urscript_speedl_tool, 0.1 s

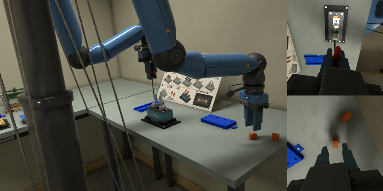R 358 380 823, 0 100 0, 24 0 -97, 34. L 14 222 1110, 1 100 0, -88 0 -47, 16. Base. Camera 1238, -3 27 96, 99 10 0

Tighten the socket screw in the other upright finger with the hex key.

speedl(in_tool([0.000, 0.000, 0.000, 0.00, 0.00, 0.00]), a=5) # right
rq_move(163) # right
speedl(in_tool([-0.007, -0.030, -0.017, 0.01, 0.00, -1.23]), a=5) # left
rq_move(231) # left
set_base([0.000, 0.000, 0.00])
